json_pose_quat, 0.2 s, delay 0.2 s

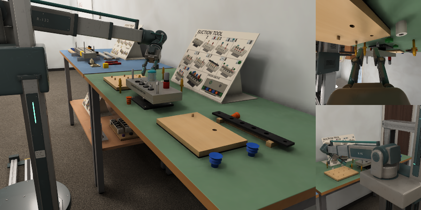R -49 -614 866, -61 48 -63, -59 -81 -4, 26. Base. Camera -1190 -215 1109, 88 -35 -32, -37 -93 2
{"arm": {"position": [-0.049, -0.614, 0.866], "rotation": [0.152, -0.861, 0.271, 0.402], "gripper": 0.026}, "base": [0.000, 0.000, 0.000]}

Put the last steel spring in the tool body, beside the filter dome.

{"arm": {"position": [-0.108, -0.618, 0.849], "rotation": [0.154, -0.837, 0.283, 0.443]}}
